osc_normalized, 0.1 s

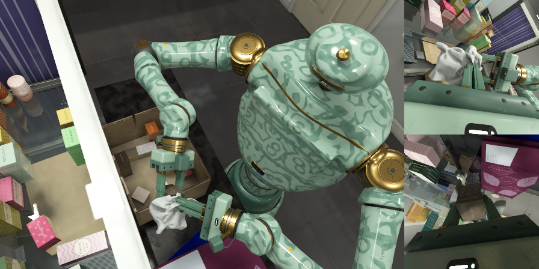R 475 -79 426, 57 57 -59, -80 24 -55, 49. L 469 -39 446, 39 -87 -30, -59 -48 65, 3. Base. Camera 634 102 1171, -40 -31 -86, -74 66 11

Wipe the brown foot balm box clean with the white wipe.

[0.000, 0.001, 0.002, -0.105, -0.110, 0.114, 0.31, 0.004, 0.031, 0.010, 0.017, -0.004, 0.009, 0.90, 0.000, 0.000, 0.000]
